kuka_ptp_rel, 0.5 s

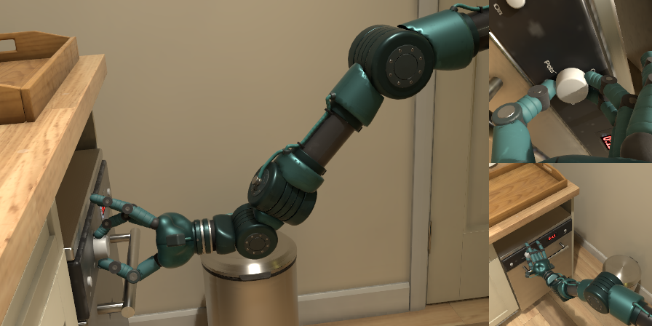R joints 82 94 50 13 -54 35, 93 -933 646, 0 -100 0, -42 0 91, 30, tips 0 -25 143, 35 82 144, 12 23 146, -12 23 146, -35 78 145. Camera 1041 -790 1113, -94 10 -34, 12 99 -6

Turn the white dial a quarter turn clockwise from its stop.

PTP_REL {A1 0.06, A2 -0.18, A3 0.36, A4 -0.28, A5 -0.12, A6 20.47}
GRIP(15.3)
